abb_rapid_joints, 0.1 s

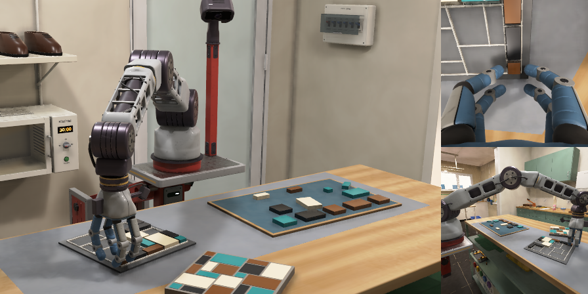R joints 43 62 50 0 68 -54, 838 -518 34, 0 0 -100, 98 18 0, 31, tips 18 -24 146, 18 23 147, -18 23 147, -18 -23 146. Torso joints 405. Camera 1945 -1087 570, -77 59 -23, 60 80 2
MoveAbsJ [43.1,62.2,49.6,0.2,68.1,-53.7], vmax, fine, tool0;
g_MoveTo 31.0;
Set_thumb [18.2,-23.6,146.4];
Set_index [18.4,23.4,146.5];
Set_middle [-18.4,23.5,146.7];
Set_ring [-18.4,-23.1,146.3];
Set_torso [405.0];

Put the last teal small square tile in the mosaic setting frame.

MoveAbsJ [43.0,60.7,49.3,0.2,69.9,-53.6], vmax, fine, tool0;
g_MoveTo 30.8;
Set_thumb [18.2,-23.3,146.3];
Set_index [18.4,23.5,146.4];
Set_middle [-18.4,23.6,146.8];
Set_ring [-18.4,-23.5,146.4];
